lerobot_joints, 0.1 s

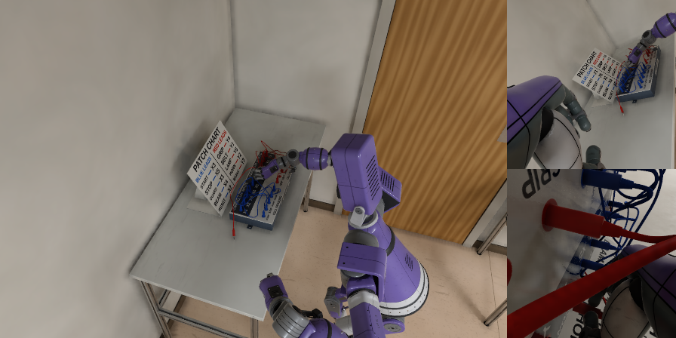R joints 56 64 -39 77 135 -28 -146, 625 -395 86, 89 -14 -43, 16 99 0, 1, tips 17 34 107, 19 55 108, 7 45 65, -10 43 57. L joints 103 112 -41 106 145 -86 -40, 288 381 415, 16 -22 -96, -59 76 -27, 10, tips 18 -29 106, 18 -65 107, 6 -43 75, -10 -40 66. Torso joints 441. Base. Camera 158 894 1466, 25 -67 -70, -94 -34 -1
{"right_j1.pos": 55.6, "right_j2.pos": 64.1, "right_j3.pos": -39.4, "right_j4.pos": 77.2, "right_j5.pos": 135.0, "right_j6.pos": -27.5, "right_j7.pos": -146.4, "right_grip.pos": 1, "right_thumb_x.pos": 17.2, "right_thumb_y.pos": 33.6, "right_thumb_z.pos": 106.9, "right_index_x.pos": 19.3, "right_index_y.pos": 55.2, "right_index_z.pos": 108.1, "right_middle_x.pos": 6.7, "right_middle_y.pos": 44.8, "right_middle_z.pos": 64.5, "right_ring_x.pos": -10.0, "right_ring_y.pos": 42.8, "right_ring_z.pos": 56.8, "left_j1.pos": 102.6, "left_j2.pos": 111.6, "left_j3.pos": -41.4, "left_j4.pos": 105.8, "left_j5.pos": 145.3, "left_j6.pos": -85.6, "left_j7.pos": -40.4, "left_grip.pos": 11, "left_thumb_x.pos": 17.8, "left_thumb_y.pos": -29.1, "left_thumb_z.pos": 106.3, "left_index_x.pos": 17.7, "left_index_y.pos": -65.5, "left_index_z.pos": 107.5, "left_middle_x.pos": 6.2, "left_middle_y.pos": -43.3, "left_middle_z.pos": 74.6, "left_ring_x.pos": -9.9, "left_ring_y.pos": -40.3, "left_ring_z.pos": 65.7, "t1.pos": 440.7, "forward.pos": 0.0, "left.pos": 0.0, "turn_left.pos": 0.0}

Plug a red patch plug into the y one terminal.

{"right_j1.pos": 55.3, "right_j2.pos": 64.0, "right_j3.pos": -39.3, "right_j4.pos": 77.3, "right_j5.pos": 135.1, "right_j6.pos": -27.4, "right_j7.pos": -146.5, "right_grip.pos": 0, "right_thumb_x.pos": 18.2, "right_thumb_y.pos": 40.6, "right_thumb_z.pos": 102.9, "right_index_x.pos": 20.3, "right_index_y.pos": 48.2, "right_index_z.pos": 104.1, "right_middle_x.pos": 6.7, "right_middle_y.pos": 44.8, "right_middle_z.pos": 63.5, "right_ring_x.pos": -10.0, "right_ring_y.pos": 42.8, "right_ring_z.pos": 56.5, "left_j1.pos": 102.6, "left_j2.pos": 111.5, "left_j3.pos": -41.4, "left_j4.pos": 105.8, "left_j5.pos": 145.3, "left_j6.pos": -85.6, "left_j7.pos": -40.3, "left_grip.pos": 11, "left_thumb_x.pos": 17.2, "left_thumb_y.pos": -28.7, "left_thumb_z.pos": 106.3, "left_index_x.pos": 17.3, "left_index_y.pos": -65.2, "left_index_z.pos": 107.5, "left_middle_x.pos": 6.2, "left_middle_y.pos": -43.6, "left_middle_z.pos": 74.1, "left_ring_x.pos": -9.9, "left_ring_y.pos": -40.6, "left_ring_z.pos": 65.3, "t1.pos": 440.6, "forward.pos": 0.1, "left.pos": 0.0, "turn_left.pos": 0.0}
